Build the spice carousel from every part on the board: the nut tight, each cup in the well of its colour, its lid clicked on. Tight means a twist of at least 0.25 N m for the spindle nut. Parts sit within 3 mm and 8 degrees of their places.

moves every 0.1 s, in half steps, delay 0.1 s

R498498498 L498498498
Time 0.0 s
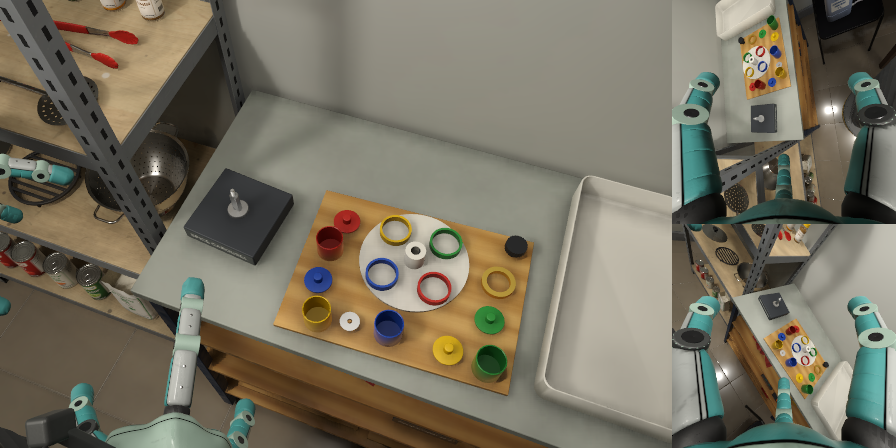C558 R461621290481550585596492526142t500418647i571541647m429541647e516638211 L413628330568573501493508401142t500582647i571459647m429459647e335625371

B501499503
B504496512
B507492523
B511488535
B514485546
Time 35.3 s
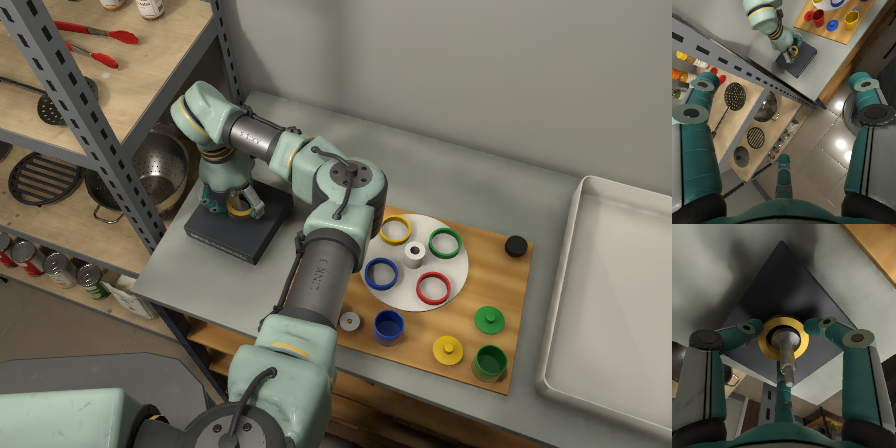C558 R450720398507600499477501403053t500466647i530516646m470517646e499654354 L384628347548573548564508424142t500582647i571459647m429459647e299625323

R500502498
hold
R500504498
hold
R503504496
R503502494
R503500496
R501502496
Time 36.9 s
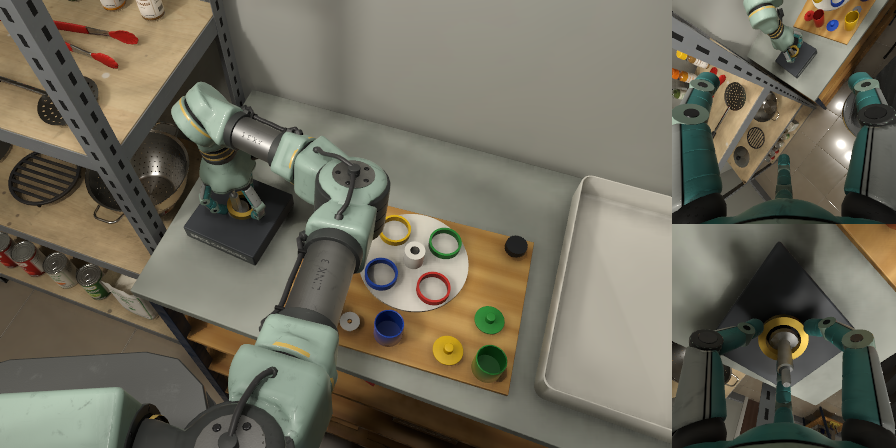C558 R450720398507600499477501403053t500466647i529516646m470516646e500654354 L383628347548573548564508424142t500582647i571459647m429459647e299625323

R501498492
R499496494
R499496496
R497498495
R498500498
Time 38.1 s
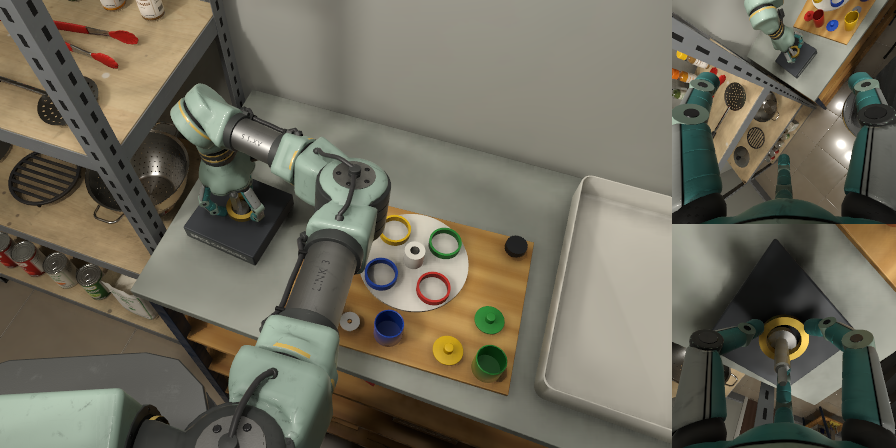C558 R450720397507600499477500403053t500466646i530517646m470517646e500654353 L384628347548573548564508424142t500582647i571459647m429459647e299625323

R498498500
R496496497
R496498497
R496496497
R496496499
R500498498
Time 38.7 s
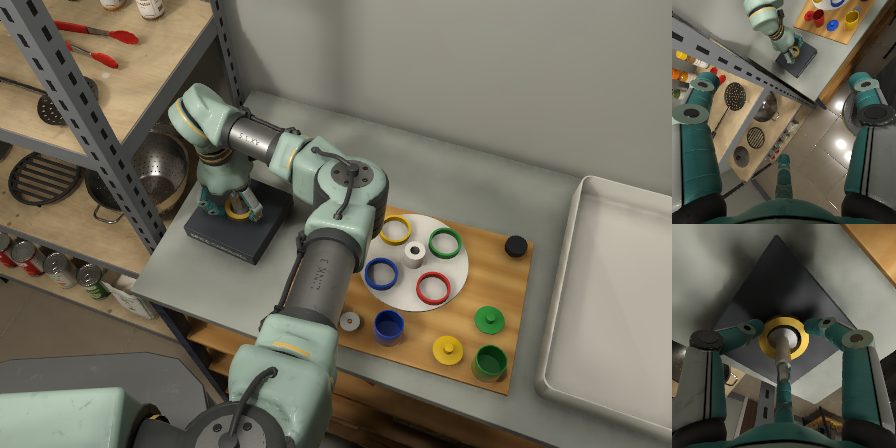C558 R449720397507600499477500403053t500466646i530517647m470517646e500654354 L384628347548573548564508424142t500582647i571459647m429459647e299625323

R502500498
R504502499
hold
R505502497
Ri490493497m509492497
R504502499
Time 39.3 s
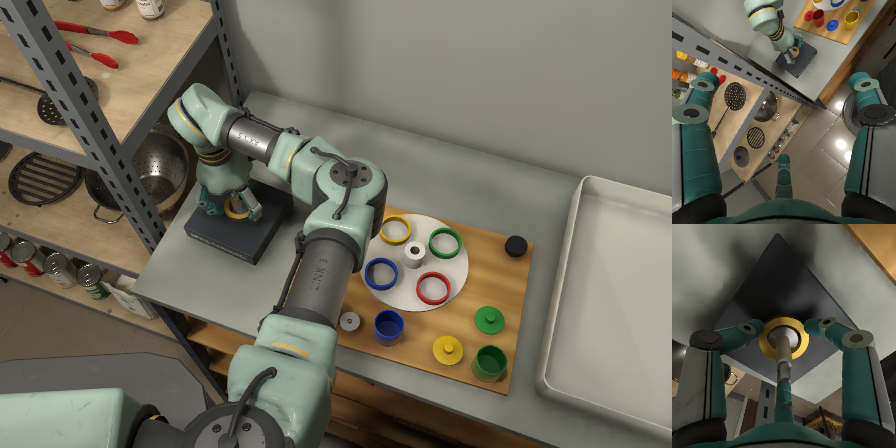C558 R449720397507600499477500403053t500466646i530517646m470517647e499654354 L383628347548573548564508424142t500582647i571459647m429459647e299625323

R502500500
R502500502
R502498500
R504496503
R503498505
R501496504
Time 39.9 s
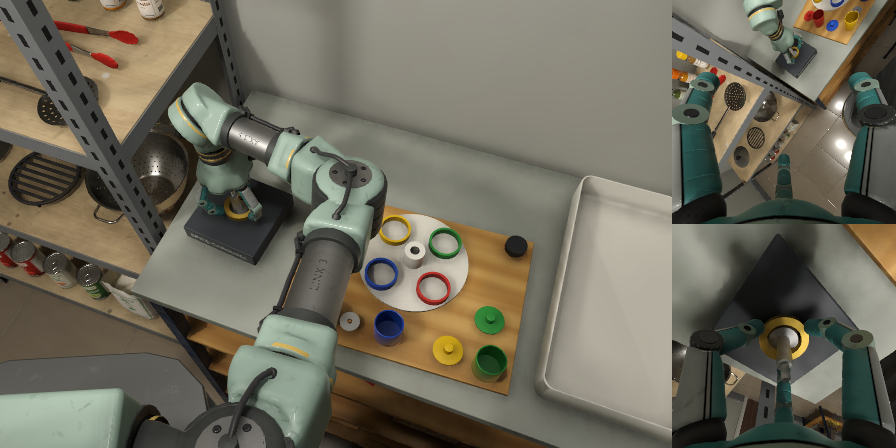C558 R449720397507600498477500403053t500467646i529517647m470517646e499654354 L384628347548573548564508424142t500582647i571459647m429459647e299625323

R501496504
R504496501
R503500496
R503502496
hold
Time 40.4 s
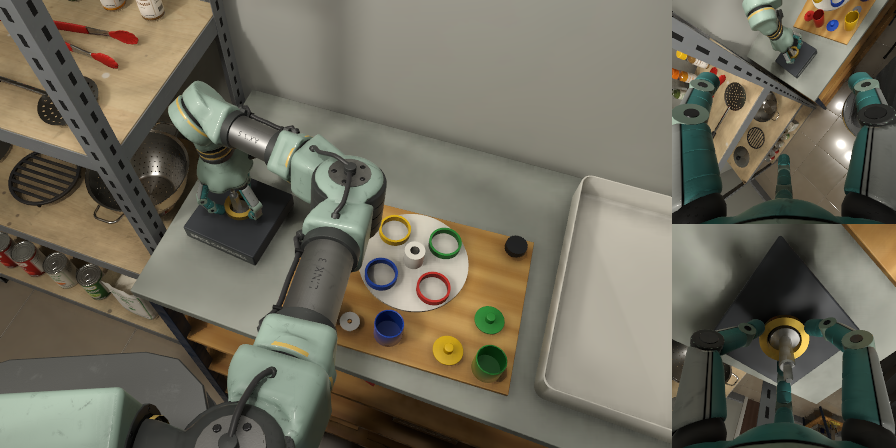C558 R449720398507600498477500403053t500467646i529517647m469517646e499654354 L384628347548573548564508424142t500582647i571459647m429459647e299625323

R503504496
R502504498
R502502500
R502498502
R504498501
R504498503
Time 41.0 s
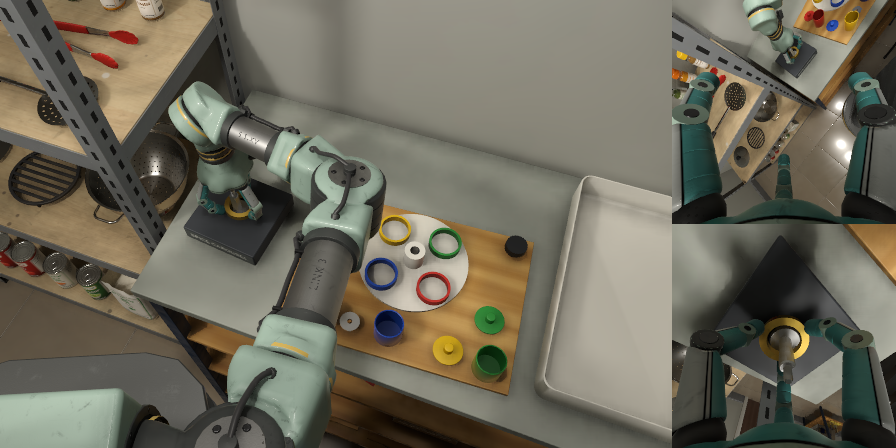C558 R449720398507600498477500403053t500467646i529517646m469517646e499654354 L383628347548573548564508424142t500582647i571459647m429459647e299625323

R506496503i490491497m510493498
R504498501
R503500496
R501502494
hold
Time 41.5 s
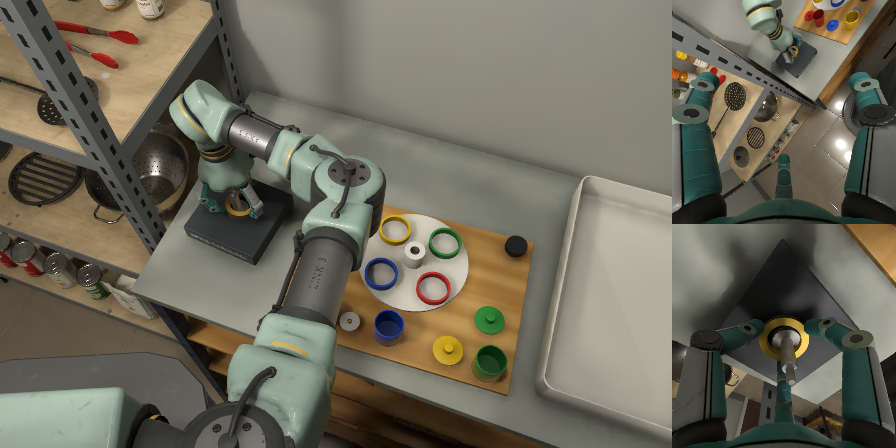C558 R449720399507600498477500403053t500467646i529517646m469517647e499653354 L383628347548573548564508424142t500582647i571459647m429459647e299625323

R501504494
R505502497
R507500497
R507500495
R507498495
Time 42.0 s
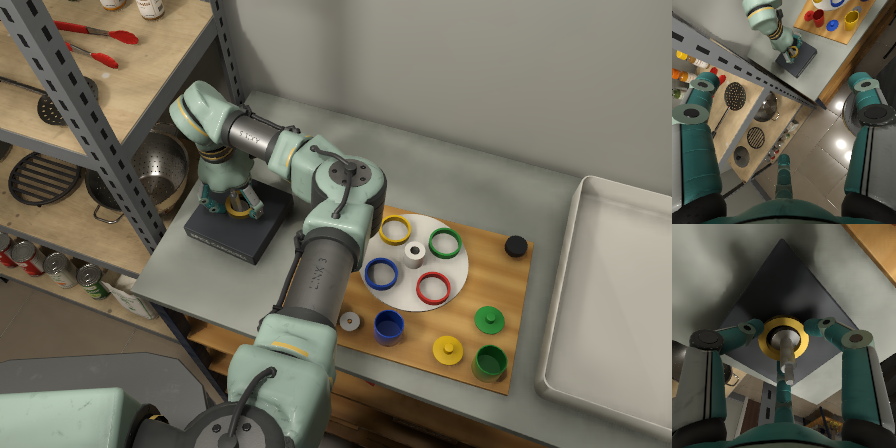C558 R450720398507600499477500403053t500466647i529517646m469517647e499654354 L383628347548573548564508424142t500582647i571459647m429459647e299625323

R507496495
R507498497
R505496495
hold
hold
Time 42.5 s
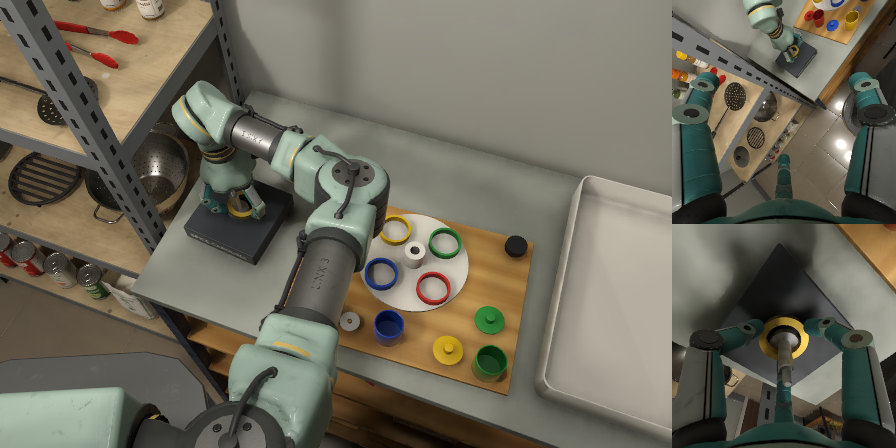C558 R450720398507600499477500403053t500466647i529517647m469517647e500653354 L384628347548573548564508424142t500582647i571459647m429459647e299625323

R500500498
R500502498
hold
R500502498
hold
R501502496
R499500496
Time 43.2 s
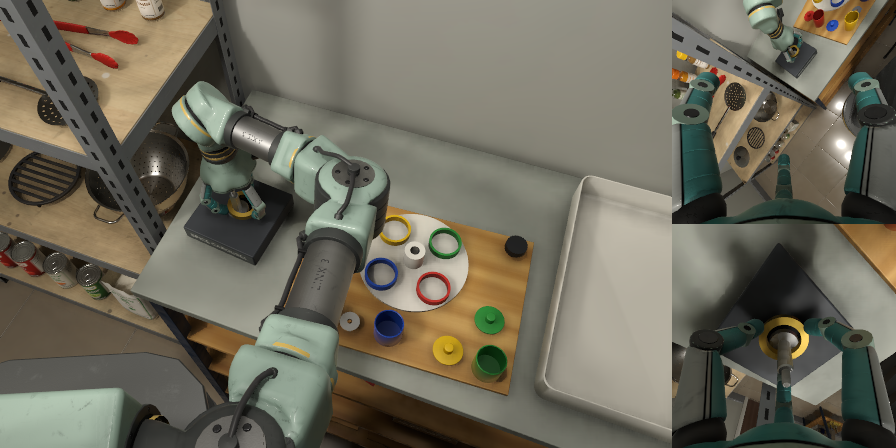C558 R450720398507600499477500403053t500466647i530516647m470517647e500653354 L384628347548573548564508424142t500582647i571459647m429459647e299625323

R499500494
R501498494
R499496492
R499498492
R497498493
R497496495
R498496498i490494496m509493496
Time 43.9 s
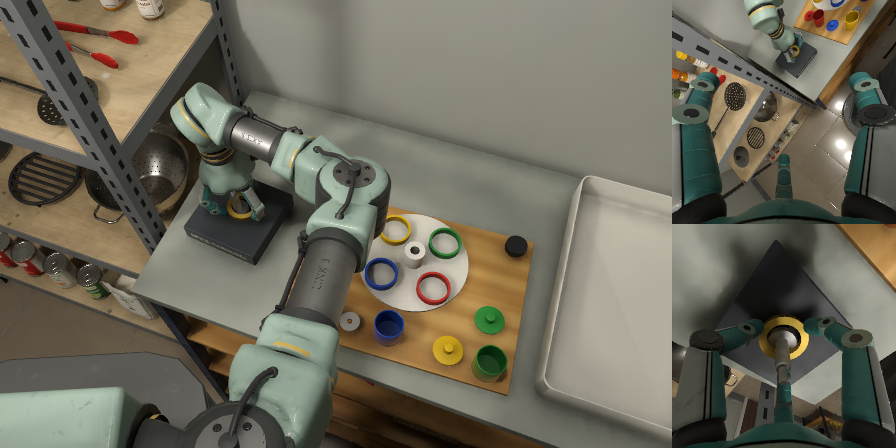C558 R450720397507600499477500403053t500466647i530516647m470517647e500653354 L384628347548573548564508424142t500582647i571459647m429459647e299625323

R500500498
R502502500
hold
hold
hold
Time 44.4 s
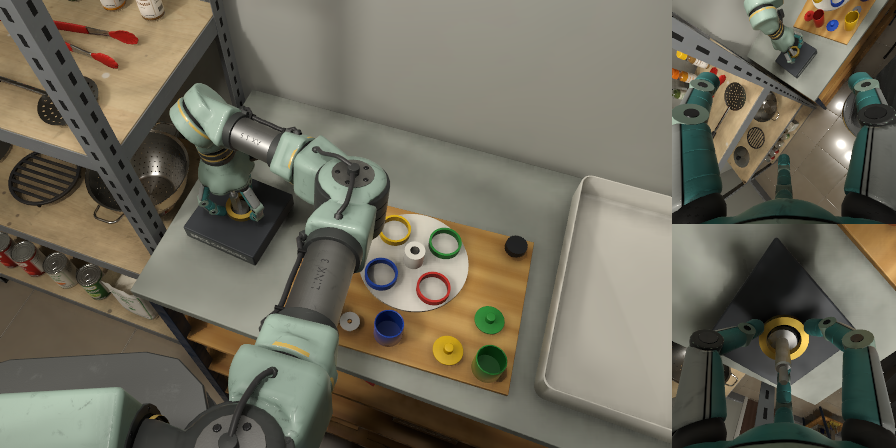C558 R450720397507600499477500403053t500466646i530517646m470517646e500654354 L383628347548573548564508424142t500582647i571459647m429459647e299625323

R502492498
R500486498
hold
hold
R503492496
hold
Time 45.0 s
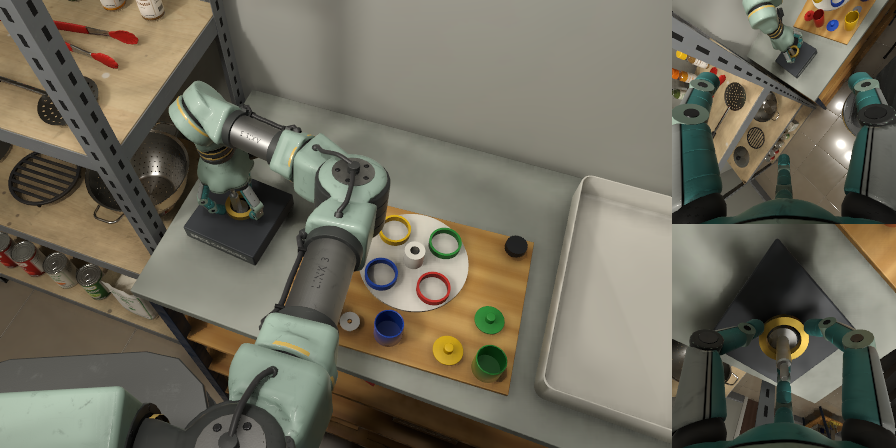C558 R450719397507600499477500403053t500466646i530517646m470517646e500653354 L384628347548573548564508424142t500582647i571459647m429459647e299625323

hold
hold
hold
R498498500501500494500
R496500501502500490500
R496504501
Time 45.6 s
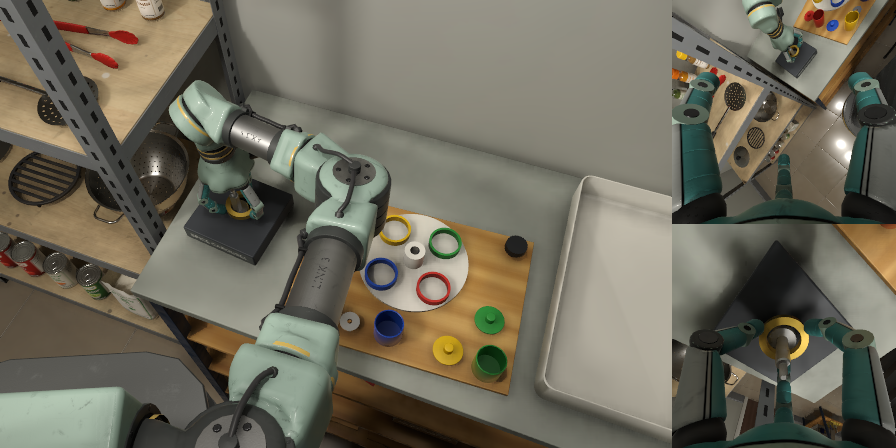C558 R450718397508600499477501403053t500466646i530517646m470517646e500653354 L384628347548573548564508424142t500582647i571459647m429459647e299625323

R498508502501500494500
R500510498
R500512498
R501514496
R503516496
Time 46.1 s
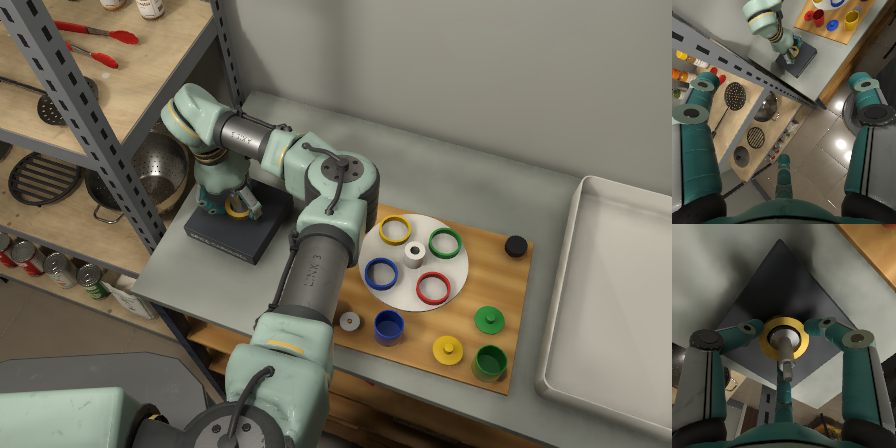C558 R449720398512599499477502403053t500466646i530517646m470517646e497652355 L383628347548573548564508424142t500582647i571459647m429459647e299625323

R502496498
Ri489493497m508494499
hold
hold
Rm509492498
